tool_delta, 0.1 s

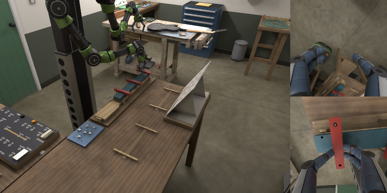R -9 806 1546, 0 100 0, -48 0 -88, 18, tips 0 -18 144, 12 17 146, -12 17 146. L -55 640 2073, 0 100 0, 100 0 2, 71, tips 0 45 145, 12 -43 146, -12 -44 146. Base. Camera 1787, 1 57 82, 100 -2 0

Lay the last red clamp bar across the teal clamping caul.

R500500506500500500485t500521491i500478490m500480491 L500500500t500501499i500500500m500500500 B500500500
